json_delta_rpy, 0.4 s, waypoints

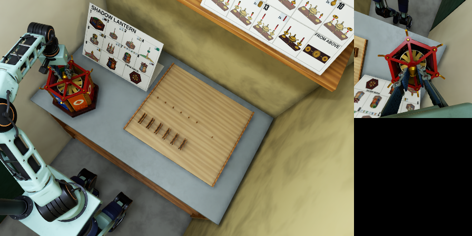R 445 349 239, -1 0 -100, -57 82 0, 26. Base. Camera 156 -275 1321, 34 9 -93, 53 -84 12

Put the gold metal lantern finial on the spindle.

{"arm": {"position": {"x": 0.9, "y": -0.1, "z": -0.5}, "rotation": {"roll": 0.3, "pitch": -0.4, "yaw": -10.5}, "grip": 0.00}, "base": {"forward": 0.0, "left": -0.1, "turn_left": 0.0}}
